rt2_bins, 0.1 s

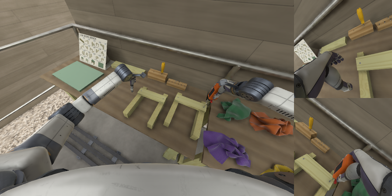R 515 -404 239, 18 9 -98, 95 -28 15, 39, tips 9 14 128, 21 69 129, 3 67 124, -10 42 58, -22 41 53. L 647 104 168, 0 0 -100, -100 4 0, 83, tips 15 2 124, 21 -96 125, 4 -96 125, -12 -96 122, -27 -95 107. Base. Head 0 52. Camera 122 3 686, 62 0 -79, 0 -100 0

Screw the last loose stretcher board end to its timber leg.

0 128 128 128 128 128 128 192 128 128 128 128 128 128 128 128 128 128 128 128 128 128 128 128 128 128 128 128 128 33 128 128 128 128 128 128 128 128 128 128 128 128 128 128 128 128 128 128 128 128
